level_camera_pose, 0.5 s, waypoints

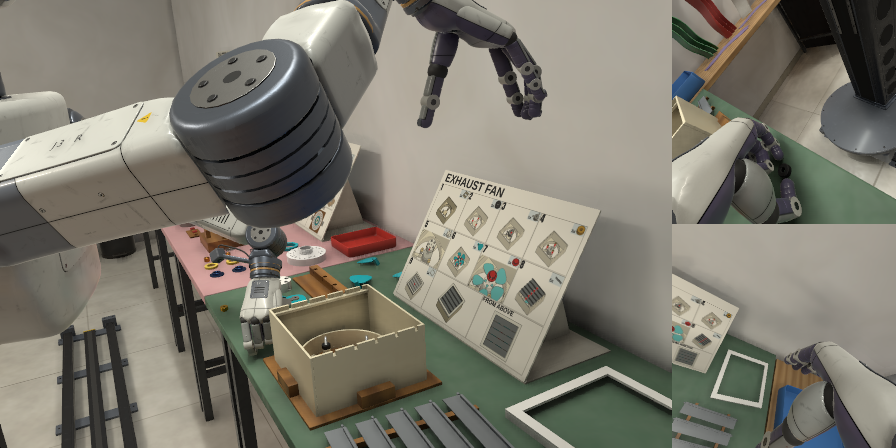R 153 86 676, 0 100 0, 98 0 17, 96, tips 15 -12 123, 21 106 124, 4 106 125, -13 107 122, -28 104 102. L -196 550 1005, 0 100 -3, 10 3 99, 14, tips 17 -26 106, 18 -67 108, 6 -44 74, -10 -40 66, -21 -39 60. Base. Camera 1346, -2 29 96, 100 8 0
R538521419500600500598500517096t500500500i500500500m500500500r500500500l500500500 L451638501500600497510503599014t500500500i500500500m500500500r500500500l500500500 B500500500

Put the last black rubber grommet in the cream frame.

R538522419 L451638501500600497510503599005t500495500i500508500
